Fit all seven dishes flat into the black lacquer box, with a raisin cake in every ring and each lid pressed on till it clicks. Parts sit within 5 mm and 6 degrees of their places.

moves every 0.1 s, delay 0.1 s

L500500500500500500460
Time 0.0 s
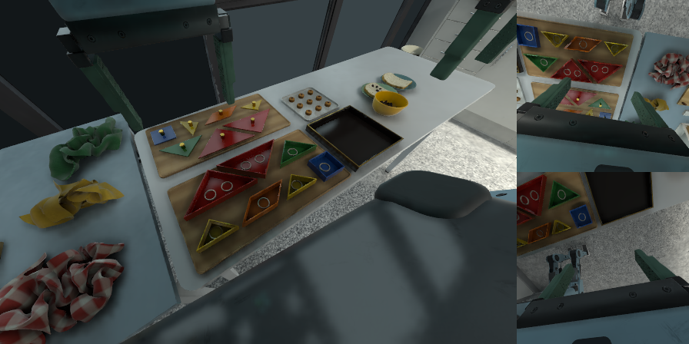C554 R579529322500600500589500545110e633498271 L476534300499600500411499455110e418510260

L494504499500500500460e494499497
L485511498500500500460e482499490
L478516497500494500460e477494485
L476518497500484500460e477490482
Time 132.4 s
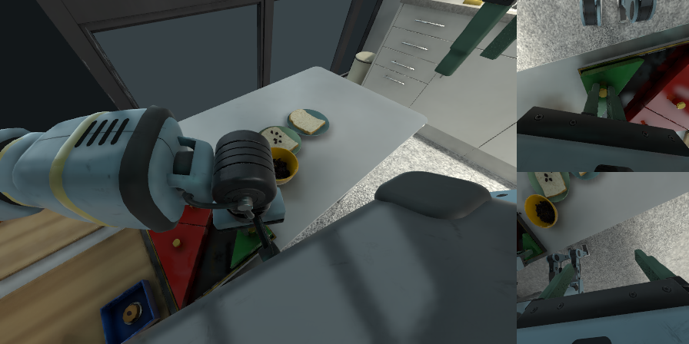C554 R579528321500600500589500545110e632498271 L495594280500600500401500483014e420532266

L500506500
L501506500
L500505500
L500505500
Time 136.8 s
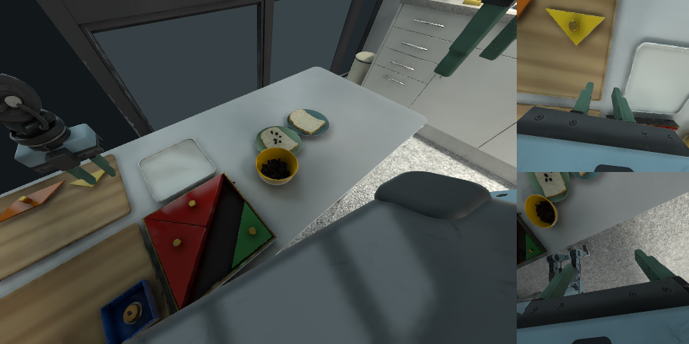C554 R579528321500600500589500545110e632498271 L398588312501600500578500563034e383528237

L464500512500465500500e505500508
L461504513500471500500e507505510
L461511513500480500500e509511513
L469517511500489501500
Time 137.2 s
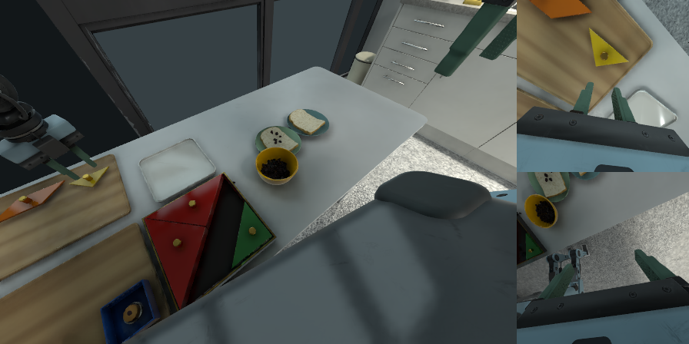C554 R579528321500600500589500545110e633498271 L382590317500600500541500591034e386530241

L483520506500496501500
L494515502
hold
L500501500
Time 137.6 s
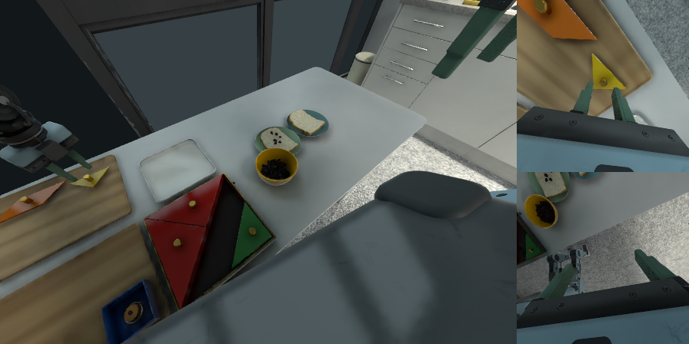C554 R579529321500600500589500545110e633498271 L375597319500600500535500594034e388534243

L500500500500500500500
hold
L500504501
L499511502
L498516502
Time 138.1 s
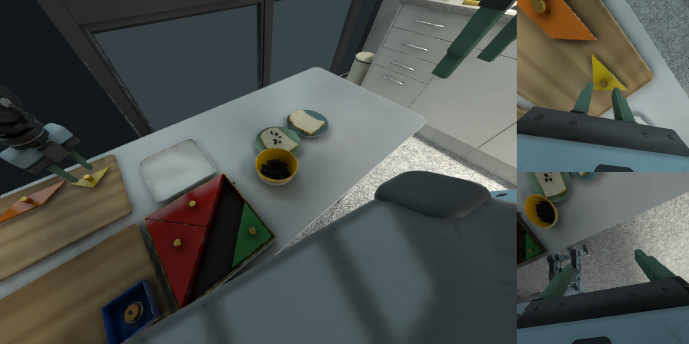C554 R579529321500600500589500545110e633498271 L375599320500600500535500594034e388536244

L499517501
L499512500
L499505500
L500501500
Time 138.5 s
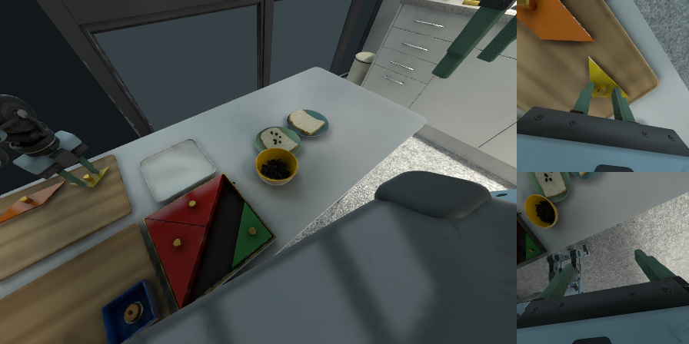C554 R579529321500600500589500545110e633498271 L375604320500600500535500594034e389538245

hold
hold
L500500500500500500466
hold
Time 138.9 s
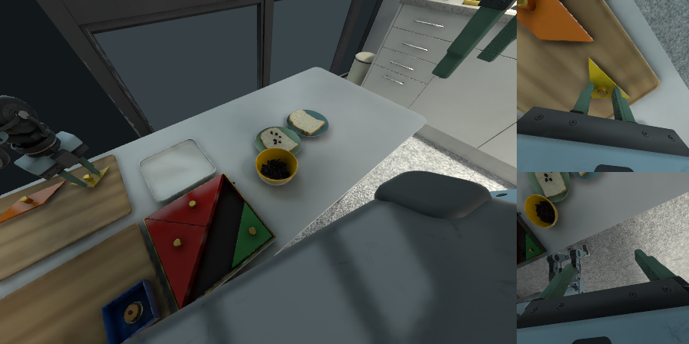C554 R579529321500600500589500545110e633498271 L375604320500600500535500594026e389538245

hold
hold
L500494500
L500483499
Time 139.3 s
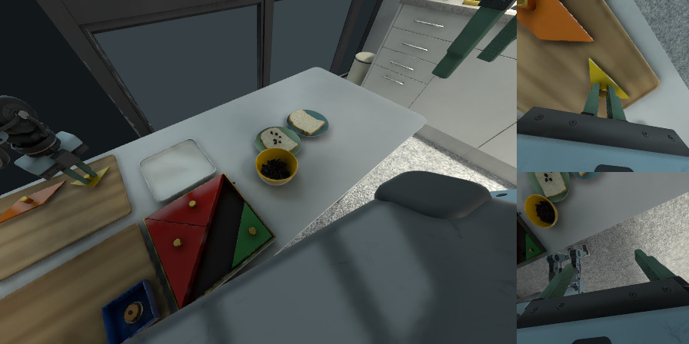C554 R579529321500600500589500545110e633498271 L375604320500600500535500594015e389538245

L498474491500501500500
L497473478500504500500
L496480465500512500500
L495490456500523500500
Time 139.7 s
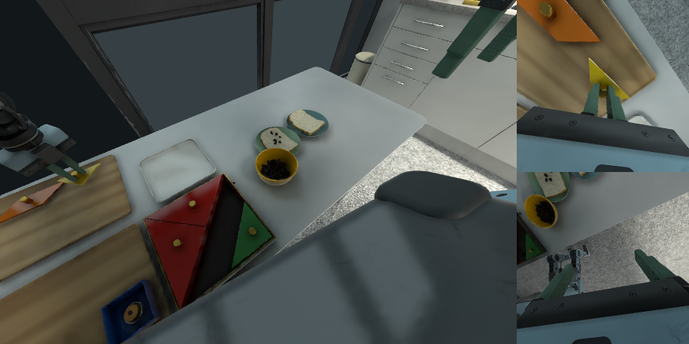C554 R579529321500600500589500545110e633498271 L374593311499600500543500590014e381532235

L495497454500531499500
L496500457500535499500
L496500460500536500500
L496500461500536500500
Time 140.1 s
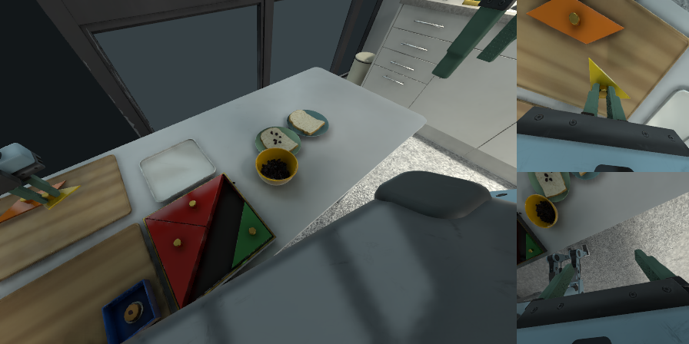C554 R579529321500600500589500545110e633498271 L372593295500600501577500564014e372531215

L496500461499536500500e490498463
L496500461499536500500
L496500461500536500500
L496500461500536500500
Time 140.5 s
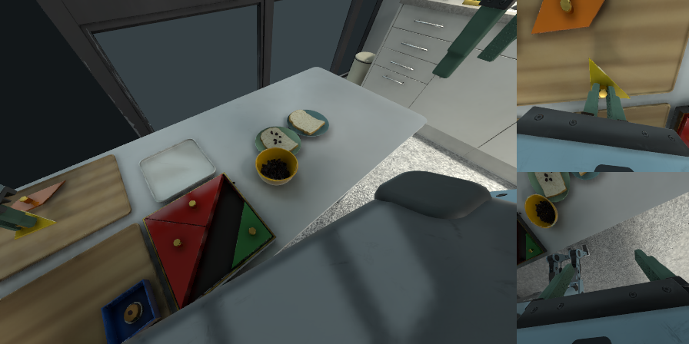C554 R579529321500600500589500545110e633498271 L371592278500600500599500515014e368531198

L495500461499536500500
L495499461499536500500
L496500461500536500500
L496500461500536500500
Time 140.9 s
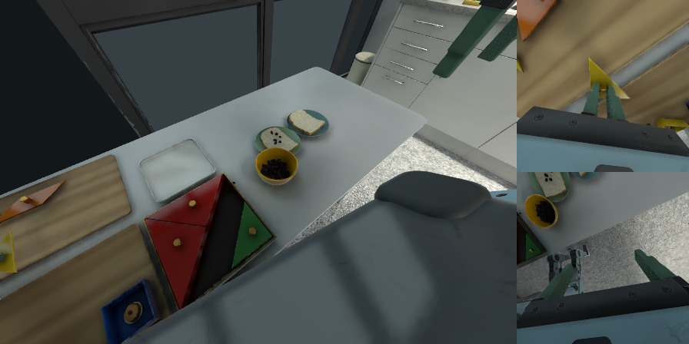C554 R579529321500600500589500545110e633498271 L368593258500600500590501456014e368534181

L496500461499536500500
L495500461499536500500
L495500462499536500500
L496500461499536500500
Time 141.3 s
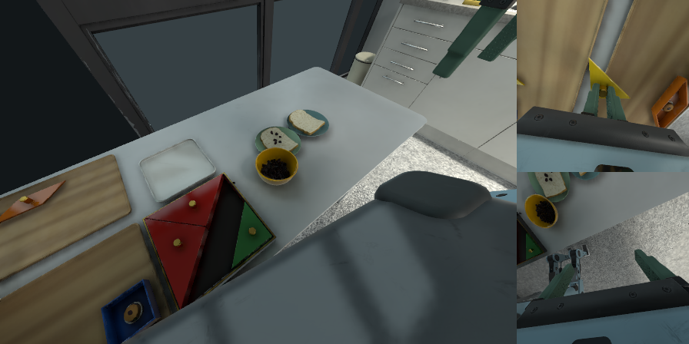C554 R579529321500600500589500545110e633498271 L367593241500600500554500416014e371537165

L496500461500536500500
L496500462500536500500e517509464
L495500461499536500500e518512465
L495500459499536500500e521512466
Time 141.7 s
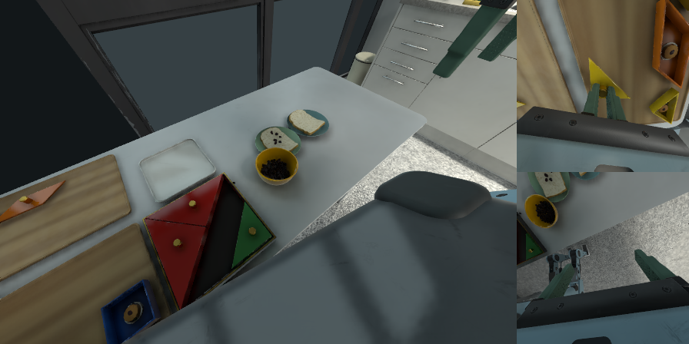C554 R579528321500600500589500545110e632498271 L365592224500600500503500400014e378540148

L495500456499532500500e524512464
L495500455500524500500
L496500460499515500500
L497500471
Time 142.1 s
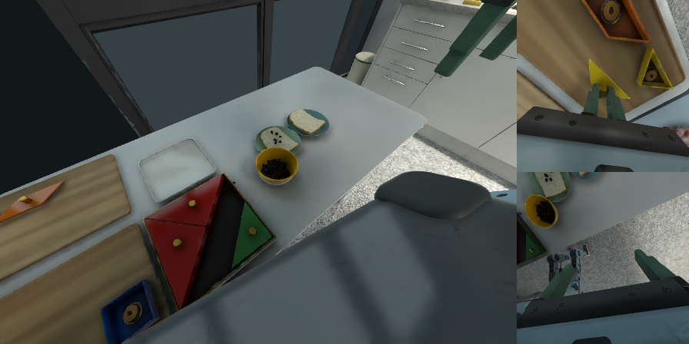C554 R579528321500600500589500545110e633498271 L363592208500600501468501405014e389545133

L498500482
L499500493500500500500
L499500499
hold
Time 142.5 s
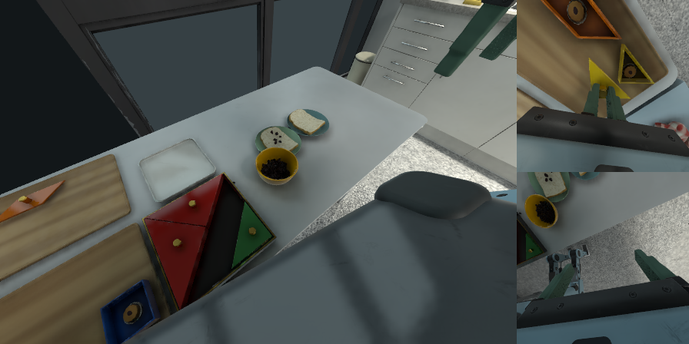C554 R579528321500600500589500545110e633498271 L363592201500600500465500406014e392545130

hold
L502501490e508505493
L504503478e518508484
L506504471e524508480
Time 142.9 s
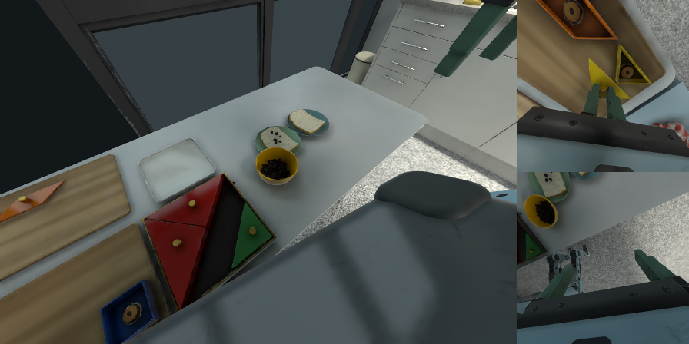C554 R579528321500600500589500545110e633498271 L363593196500600500466500406014e396547127

L506505470e525506481
L504508476
L503510485
L502509493499501500500
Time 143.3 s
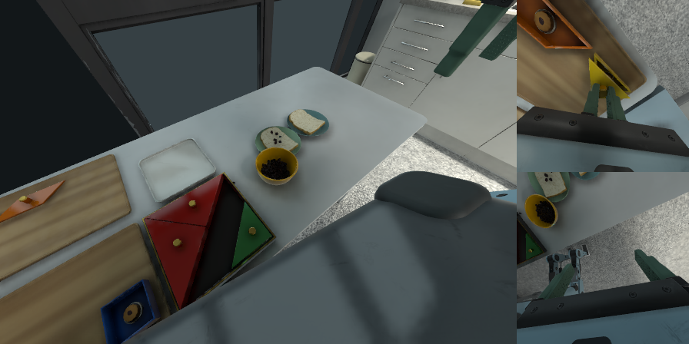C554 R579528321500600500589500545110e633498271 L365597186500600500466500406014e404549121

L500506498
L499505500
L500505500
L500505500
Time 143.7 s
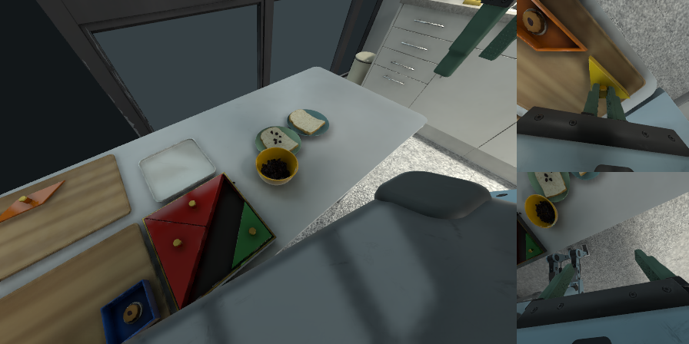C554 R579528321500600500589500545110e633498271 L365599186500600499465500406014e405549120

L500505500
hold
hold
L500492500e500504500
L501479500e499500500
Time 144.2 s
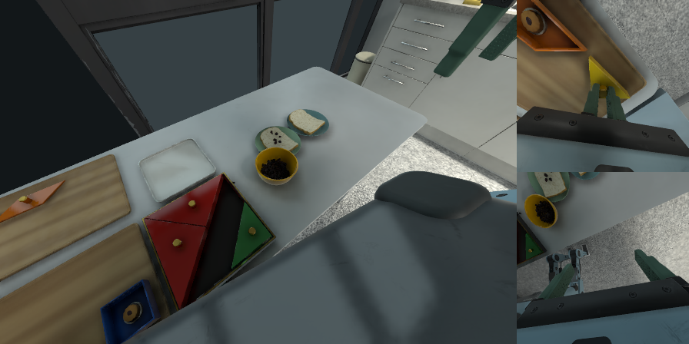C554 R579528321500600500589500545110e633498271 L365598186500600500465500406014e405549120

L502465502500499500500e495485501
Re500500500 L504458506500498500500e492471502
L512466520500495500500e487468507
L520481535500492500500
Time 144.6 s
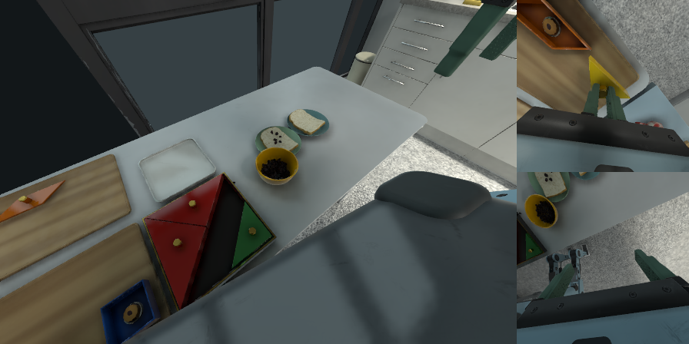C554 R579528321500600500589500545110e632498271 L367584188500600500467500406014e401539122

L525492544500489500500
L527498547501485499500
L529500547501483499500
L528500547501483500500
